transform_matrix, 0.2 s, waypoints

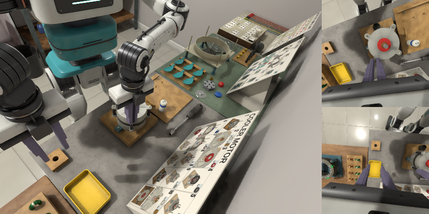R 522 -287 199, 0 0 -100, -13 99 0, 39. L 502 -44 123, 1 0 -100, -2 100 0, 9. Base. Camera 815 -254 654, -43 48 -76, 62 77 13
right matrix: -0.992 -0.130 0.001 0.522 -0.130 0.992 0.001 -0.287 -0.001 0.001 -1.000 0.199; gripper: 0.039
left matrix: -1.000 -0.020 0.006 0.502 -0.020 1.000 -0.004 -0.044 -0.006 -0.004 -1.000 0.123; gripper: 0.009
base: 0.000 0.000 0.000

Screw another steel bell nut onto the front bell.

right matrix: -0.991 -0.130 0.002 0.521 -0.130 0.991 0.001 -0.287 -0.002 0.001 -1.000 0.200
left matrix: -0.888 0.460 0.004 0.501 0.460 0.888 0.002 -0.043 -0.002 0.004 -1.000 0.123; gripper: 0.000
